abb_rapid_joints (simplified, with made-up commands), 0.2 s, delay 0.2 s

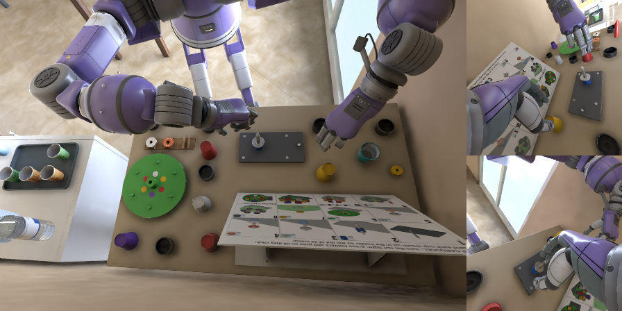R joints 130 34 -86 100 118 -66 -39, 462 11 143, 0 0 -100, -21 98 0, 47, tips 15 16 124, 24 78 125, 6 78 125, -10 40 66. L joints -21 123 56 91 130 -55 -39, 558 230 162, 0 0 -100, -50 87 0, 40, tips 15 -20 125, 24 -74 126, 6 -74 126, -10 -40 66. Torso joints 307. Camera 782 16 721, -39 -4 -92, 20 97 -13
T_ROB_R: MoveAbsJ [130.1,33.7,-86.1,100.3,118.4,-66.1,-38.8], v10, fine, tool0;
T_ROB_R: g_MoveTo 46.9;
T_ROB_R: Set_thumb [15.0,16.0,124.4];
T_ROB_R: Set_index [24.0,77.9,125.1];
T_ROB_R: Set_middle [6.3,77.9,125.2];
T_ROB_R: Set_ring [-9.9,40.2,65.6];
T_ROB_L: MoveAbsJ [-21.4,123.1,56.4,91.4,130.4,-55.4,-39.3], v10, fine, tool0;
T_ROB_L: g_MoveTo 39.6;
T_ROB_L: Set_thumb [15.3,-19.5,124.6];
T_ROB_L: Set_index [23.5,-74.2,125.8];
T_ROB_L: Set_middle [6.0,-74.0,125.6];
T_ROB_L: Set_ring [-10.1,-40.5,65.5];
Set_torso [307.1];

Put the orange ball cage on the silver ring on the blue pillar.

T_ROB_R: MoveAbsJ [126.1,56.2,-84.4,116.5,115.8,-65.3,-36.3], v500, fine, tool0;
T_ROB_R: g_MoveTo 47.2;
T_ROB_R: Set_thumb [15.0,15.9,124.4];
T_ROB_R: Set_index [23.3,77.8,125.1];
T_ROB_R: Set_middle [6.2,77.3,125.1];
T_ROB_R: Set_ring [-9.9,40.3,65.7];
T_ROB_L: MoveAbsJ [-22.6,123.2,56.1,91.5,130.2,-54.4,-39.7], v30, fine, tool0;
T_ROB_L: Set_thumb [15.3,-19.6,124.7];
T_ROB_L: Set_middle [6.0,-73.7,125.1];
T_ROB_L: Set_ring [-10.1,-40.5,65.0];
Set_torso [316.5];
